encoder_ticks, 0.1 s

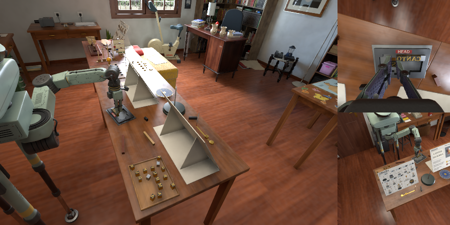R joints -93 98 76 113 -103 -99 144, 584 256 71, 0 0 -100, -25 97 0, 10. Torso joints 550. Base. Camera 457 -680 746, 37 71 -60, 90 -42 6
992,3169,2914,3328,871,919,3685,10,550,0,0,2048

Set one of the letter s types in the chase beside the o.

991,3162,2920,3333,879,923,3683,8,550,0,0,2048
